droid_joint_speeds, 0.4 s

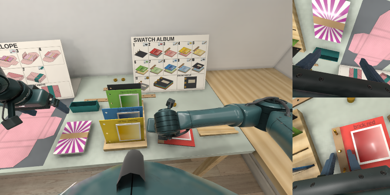R joints 62 32 -90 126 -143 98 102, 380 -96 20, 42 -9 -90, -20 -98 0, 34. L joints -34 116 23 123 86 -54 50, 426 328 132, 31 0 -95, 0 100 0, 110. Torso joints 381. Base. Head -5 45. Camera 110 -7 491, 70 -6 -71, -8 -100 0

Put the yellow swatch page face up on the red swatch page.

[0.05, 0.01, 0.05, 0.06, 0.08, 0.06, -0.01, 0.69, 0.00, 0.00, 0.00, 0.00, 0.00, 0.00, 0.00, 0.00, 0.000, 0.000, 0.000, 0.000, 0.00, 0.00]
